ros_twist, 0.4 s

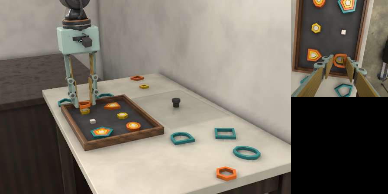R 902 26 57, 0 -1 -100, -100 0 0, 44. Camera 647 -1132 459, 36 87 -33, 92 -39 -3

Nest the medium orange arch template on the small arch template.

twist: {linear: {x: 0.001, y: 0.003, z: -0.011}, angular: {x: -0.01, y: 0.00, z: -0.01}}
gripper: {position: 0.033}
